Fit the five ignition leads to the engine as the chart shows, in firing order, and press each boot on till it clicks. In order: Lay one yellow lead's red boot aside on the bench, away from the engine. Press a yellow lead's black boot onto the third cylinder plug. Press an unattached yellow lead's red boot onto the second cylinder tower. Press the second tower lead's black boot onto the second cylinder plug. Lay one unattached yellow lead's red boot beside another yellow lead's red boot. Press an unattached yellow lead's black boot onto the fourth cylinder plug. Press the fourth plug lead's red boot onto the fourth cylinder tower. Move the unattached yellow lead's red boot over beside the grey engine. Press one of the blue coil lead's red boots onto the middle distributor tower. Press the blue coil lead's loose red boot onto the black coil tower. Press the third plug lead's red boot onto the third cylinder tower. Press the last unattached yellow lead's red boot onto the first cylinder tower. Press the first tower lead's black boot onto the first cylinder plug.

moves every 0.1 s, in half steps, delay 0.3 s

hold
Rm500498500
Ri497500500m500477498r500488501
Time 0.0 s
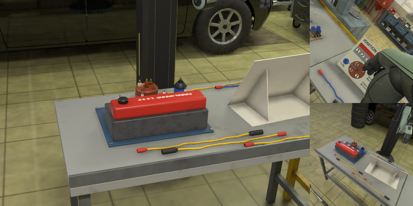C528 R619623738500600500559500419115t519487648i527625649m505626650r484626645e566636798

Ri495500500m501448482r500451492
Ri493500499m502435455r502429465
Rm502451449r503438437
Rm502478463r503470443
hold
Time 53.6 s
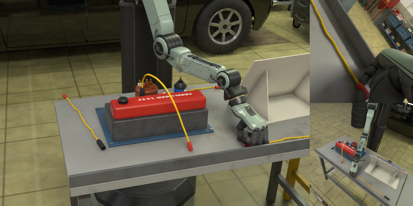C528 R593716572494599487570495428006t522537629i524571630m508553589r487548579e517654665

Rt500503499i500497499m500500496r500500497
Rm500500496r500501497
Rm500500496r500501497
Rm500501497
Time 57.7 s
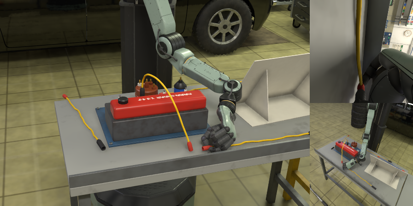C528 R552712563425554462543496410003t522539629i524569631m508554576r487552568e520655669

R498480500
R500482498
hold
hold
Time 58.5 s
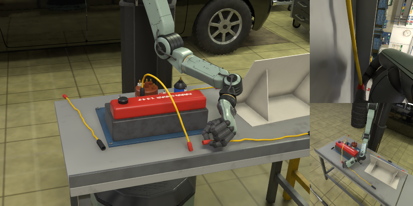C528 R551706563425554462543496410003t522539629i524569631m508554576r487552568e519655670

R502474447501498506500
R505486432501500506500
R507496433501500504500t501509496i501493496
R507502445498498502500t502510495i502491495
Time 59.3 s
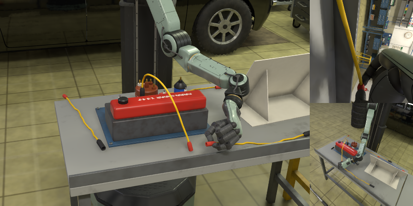C528 R552698546422550462544500410003t522539629i524569631m508554576r487552568e526648658

Rt502510496i502492496r500500499
Rt502507497i501494497
hold
Rt502506497
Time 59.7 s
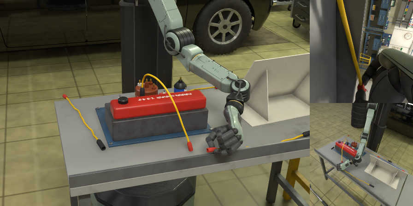C528 R553702544422549461545500410003t522540629i524569631m508554576r487552568e528645654

R499502496502500498500t501505498i501496498
R498506492t501503498i501497498r500500501
R499508494i500498499m500499502r500499502
R500508498t500502499m500499503r500499503
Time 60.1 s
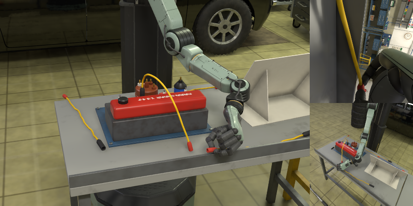C528 R553702544422549461545500411003t523539629i524569631m508554575r487552567e528645654

R500506498m500499504r500499503
R500508498m500500504r500499503
R500510498t502503499m500500503r500499503
R498510500m500500502
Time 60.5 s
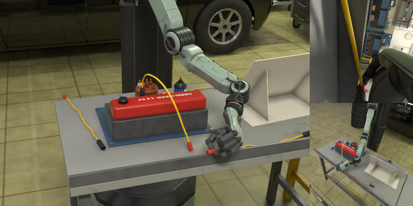C528 R553703542423550461545500411003t522539629i524569630m508553577r487551569e528644653

hold
hold
hold
Rm500500501
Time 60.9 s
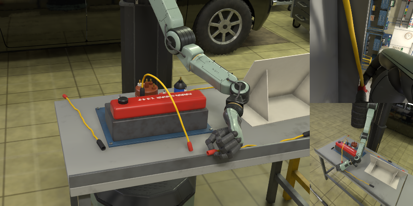C528 R553704542423551461545500411004t522538629i524569630m508553581r487550572e529643653

hold
hold
hold
hold
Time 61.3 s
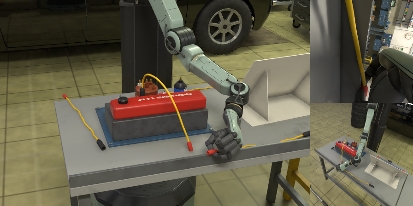C528 R553705542423550461545500411003t523539629i524569630m508553581r487550572e529643653

hold
Rt500502500i500499500
Rt500501500
Rt500499500i500501500
hold
Rt500499500i500501500
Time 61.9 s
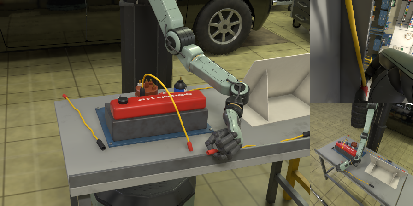C528 R553705542423550461545500411003t523538629i524569631m508553582r487550572e529643653

Rt500498500i500502500
Rt500495500i499504499
Rt500496500i499504500
Rt500498500m500500501r500500501
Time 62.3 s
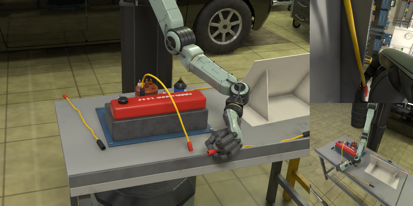C528 R553705542423550461545500411005t523537629i524570631m508553582r487550572e529643653

Ri500502500
R500500498
R493498497
R491496496
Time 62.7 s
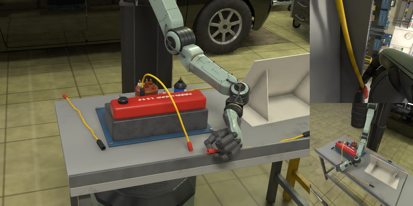C528 R553705542423550461545500411011t523533629i524574631m508553582r487550573e529643653

R493498497
R498498498
Rm500500501
Rt500503500i500498501m500499507r500498506
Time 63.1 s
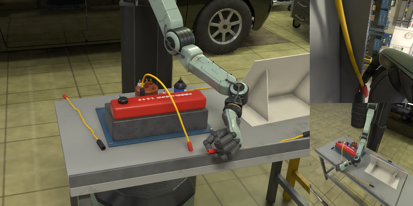C528 R552704542423551461545500411011t523533629i524575630m508553583r487550573e528644653

Rt499505500i500496501
Ri500495500
Rt500504500i501494500r500500502
Rt500503500i501494500
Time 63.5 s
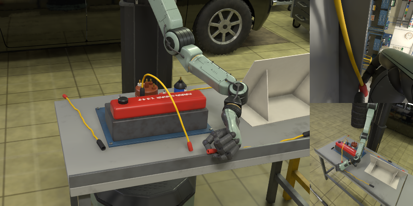C528 R551704542423550461545500411011t523534629i524575630m508553585r487549574e528644653

Rt500498500i500498500
Rt500501498i500499498m500501499
Rt501504497i501497497m500500497r500500497
Rt501507497i501495497m500499496r500500496
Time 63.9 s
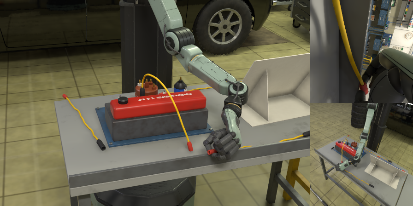C528 R551704542423550461545500411004t522538629i524569632m508552590r487548580e528644653

Rm500500496
Rt501507498i501494498m500500496r500500496
Rm500500496
Rm500500496r500500497
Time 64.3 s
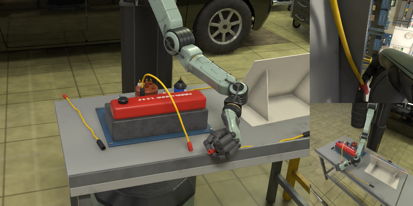C528 R551704542423550461545500411003t522538628i525568630m508552587r487548577e528644653

Rm500500496r500501497
Rm500500496r500501497
Rt500505498i500496498m500500498r500500498
Rt500501500i500499500m500500501r500499501
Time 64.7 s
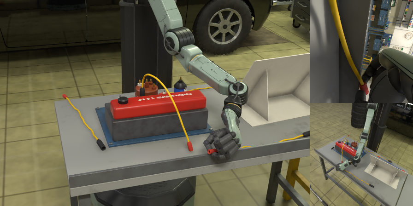C528 R551704542423550461545500411002t522538628i525567630m508552582r487548573e528644653

Rt500499500i500501500m500500503r500499502
hold
Rt500499500r500500501
Rt500499500i500501500
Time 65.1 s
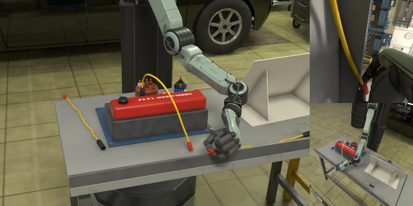C528 R551704542423550461545500411003t522538628i525567631m508552579r487548571e528644653

Rt501496500i500504500
Rt500495500i499509500m500500503r500500503
Rt500497500i499507500m500500505r500500505
Rm500500506r500500505
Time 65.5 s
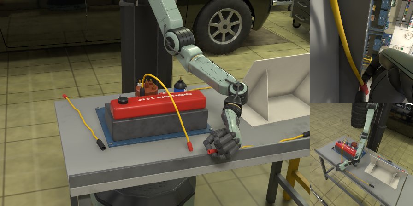C528 R551704542423550461545500411005t522536629i525569631m508552582r487548573e528644653

R500500502499498504500t500502500m499500505r500500504
R501498504494496511500
R501496506489496518500
R503496504488496523500m500501501
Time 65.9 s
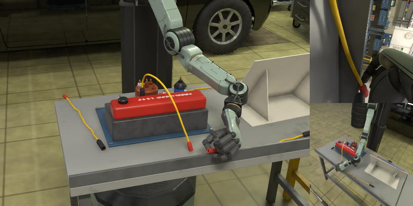C528 R551704542423550461545500411013t522532629i524577631m508552586r487548577e528644653

R502498502490496520500t500501500
R500500500494498511500
R500500500t500502500
hold
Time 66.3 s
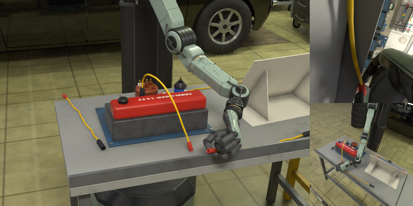C528 R552703542419538456547500412011t522534629i524577631m508552589r487548579e530643652

R498500502500500500500t500501500
hold
R500500500
hold
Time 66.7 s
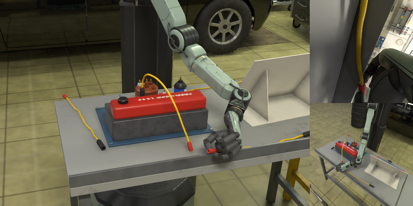C528 R552702542417532454548500412010t522535629i524577631m508553590r487548579e532641652

hold
hold
Rt500502500i500497500
Rt500504500i500495500
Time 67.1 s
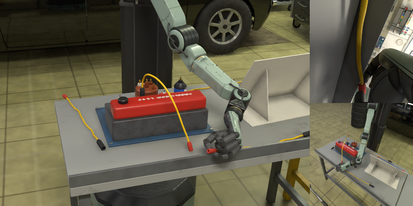C528 R552702542417532454548500412010t522536629i524577631m508553590r487548579e532641652

Ri500495500
Rt500503500i501494500
Rt500502500i501494500
Rt500498499i500499499
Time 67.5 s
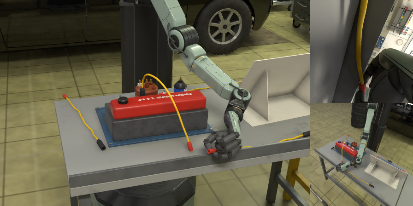C528 R552702542417532454548500412006t522538629i524574631m508553590r487548579e532641652

Rt500501498i500498497m500500499r500501499
Rt501504497i501496496m500499496r500500497
Rt501507497i501494497r500500496
Rm500500496
